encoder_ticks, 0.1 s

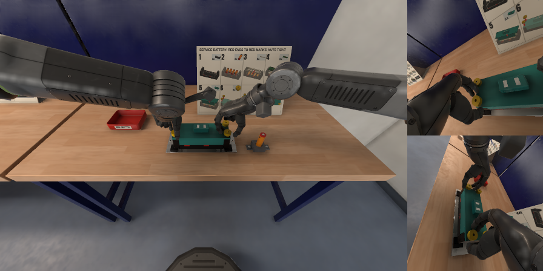R joints 124 42 -107 103 110 -49 -6, 510 -87 85, 0 -1 -100, 47 88 -1, 34, tips 15 22 124, 23 72 125, 6 72 125, -10 41 63, -22 40 57. L joints 136 24 -118 112 81 -79 108, 509 100 85, 0 1 -100, -92 -40 -1, 34, tips 15 -22 124, 24 -72 126, 6 -72 126, -10 -40 62, -21 -39 57. Torso joints 180. Base. Head 0 36. Camera 165 -1 413, 70 0 -71, 0 -100 0
3455,2527,828,3221,3303,1490,1984,34,15,22,124,23,72,125,6,72,125,-10,41,63,-22,40,57,3599,2325,709,3321,2965,1153,3276,34,15,-22,124,24,-72,126,6,-72,126,-10,-40,62,-21,-39,57,180,0,0,2048,2049,2453

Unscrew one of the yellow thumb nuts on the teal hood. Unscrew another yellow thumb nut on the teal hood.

3539,2510,740,3299,3117,1529,2379,34,14,22,124,24,71,125,6,72,125,-10,41,65,-22,40,58,3585,2413,720,3363,2910,1273,3071,34,15,-21,124,24,-72,126,7,-72,126,-10,-41,63,-21,-39,57,180,0,0,2048,2049,2453
